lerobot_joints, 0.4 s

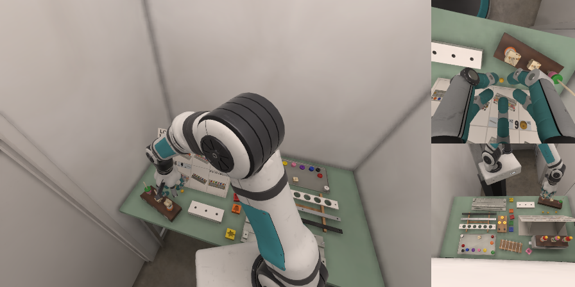R joints -39 24 113 0 42 17, 443 312 182, 2 1 -100, 93 37 2, 34, tips 0 -25 147, 23 -8 147, 14 20 146, -14 20 147, -24 -8 146. Torso joints 780. Base. Camera 22 178 877, 69 -10 -72, -14 -99 0
{"j1.pos": -39.1, "j2.pos": 24.3, "j3.pos": 112.5, "j4.pos": 0.2, "j5.pos": 41.8, "j6.pos": 17.3, "grip.pos": 21, "thumb_x.pos": 0.0, "thumb_y.pos": -25.4, "thumb_z.pos": 146.8, "index_x.pos": 23.4, "index_y.pos": -7.8, "index_z.pos": 146.7, "middle_x.pos": 14.3, "middle_y.pos": 20.1, "middle_z.pos": 146.2, "ring_x.pos": -14.1, "ring_y.pos": 19.8, "ring_z.pos": 146.6, "little_x.pos": -23.5, "little_y.pos": -7.7, "little_z.pos": 146.4, "t1.pos": 780.0, "forward.pos": 0.0, "left.pos": 0.0, "turn_left.pos": 0.0}

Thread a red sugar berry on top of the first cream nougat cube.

{"j1.pos": -31.1, "j2.pos": 14.9, "j3.pos": 126.8, "j4.pos": 0.3, "j5.pos": 37.2, "j6.pos": 6.5, "grip.pos": 21, "thumb_x.pos": 0.0, "thumb_y.pos": -25.4, "thumb_z.pos": 146.9, "index_x.pos": 23.7, "index_y.pos": -8.1, "index_z.pos": 146.8, "middle_x.pos": 14.2, "middle_y.pos": 20.6, "middle_z.pos": 146.5, "ring_x.pos": -14.3, "ring_y.pos": 20.1, "ring_z.pos": 146.8, "little_x.pos": -23.3, "little_y.pos": -8.1, "little_z.pos": 146.6, "t1.pos": 780.0, "forward.pos": 0.1, "left.pos": -0.1, "turn_left.pos": 0.0}
